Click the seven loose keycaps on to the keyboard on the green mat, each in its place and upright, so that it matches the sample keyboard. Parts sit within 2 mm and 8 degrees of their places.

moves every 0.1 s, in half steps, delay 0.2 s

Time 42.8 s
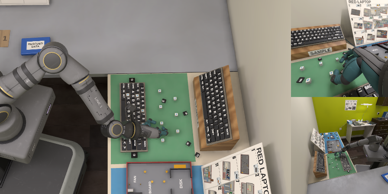C564 R523847388537565567588499453015t514520590i514559592m505536563e437774408

R490510458502428500500
R487510466500442502500
R485510474500456502500
hold
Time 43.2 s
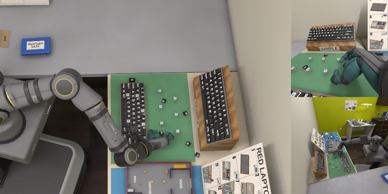C564 R522848382509564577599499489015t514520590i514559592m505536563e444781395

R493504491500486500500
hold
hold
hold
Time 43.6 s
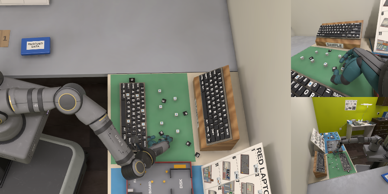C564 R520849379493564577600500508015t514520590i514559592m505536563e446787386

hold
hold
hold
R500498502
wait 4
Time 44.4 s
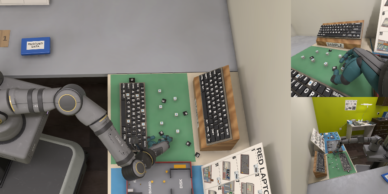C564 R520849379493564577600500509015t514520590i514559592m505536563e446787386

B501497503
B505487513
B512473527
R501500494 B518460540
B522451549
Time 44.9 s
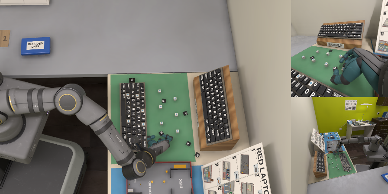C564 R520849380491564576599500511015t514520590i514559592m505536563e446787384

B525446555
B526445557
B524448554
B520455546
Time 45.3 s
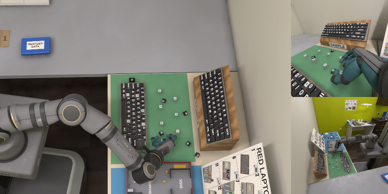C564 R524849379482564575597500523015t514520590i514559592m505536563e449787376

B515466535
B509479521
hold
hold
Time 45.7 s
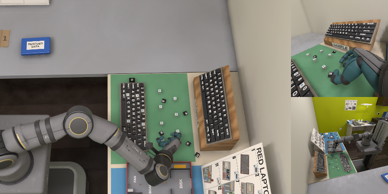C564 R528849380472564572593500536015t514520590i514559592m505536563e454787367

hold
hold
hold
R496500489498488499500
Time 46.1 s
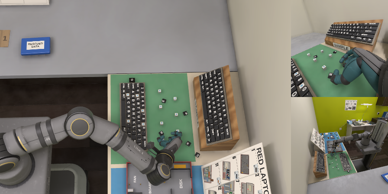C564 R528849381471564571593500537015t514520590i514559592m505536563e455787366

R493504481496478498500
R491512476496472498500
R491518476498474499500
R494514484
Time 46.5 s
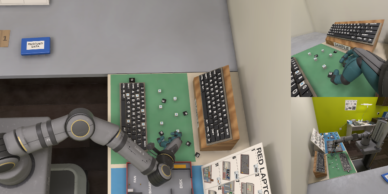C564 R528849380469565570591500541015t514520590i514559592m505536563e455788364

hold
hold
hold
R501500498
